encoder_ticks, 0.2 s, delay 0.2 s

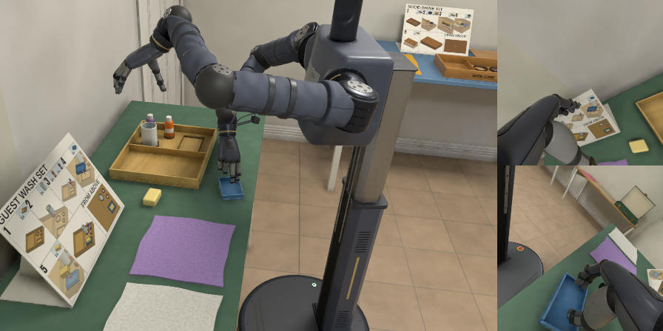R joints 38 58 -79 118 76 -44 -46, 310 -136 64, 0 0 -100, -9 100 0, 42, tips 15 18 124, 24 75 125, 7 76 125, -10 40 66, -21 39 59. L joints 101 12 -83 87 -116 89 -107, 588 -32 431, 0 0 -100, -100 0 0, 96, tips 15 12 123, 21 -106 124, 4 -106 125, -13 -107 122, -28 -104 102. Torso joints 829. Base. Camera 432 1194 975, -11 -83 -54, -99 9 6
2478,2708,1144,3391,2915,1545,1522,42,15,18,124,24,75,125,7,76,125,-10,40,66,-21,39,59,3194,2184,1101,3034,731,3065,834,96,15,12,123,21,-106,124,4,-106,125,-13,-107,122,-28,-104,102,829,0,0,2048

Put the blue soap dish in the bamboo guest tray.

2479,2703,1142,3390,2916,1540,1518,43,15,17,124,24,77,125,7,76,125,-10,40,66,-21,39,60,3193,2185,1101,3035,731,3065,834,96,15,12,123,21,-106,124,4,-106,125,-13,-107,122,-28,-104,102,829,0,0,2048
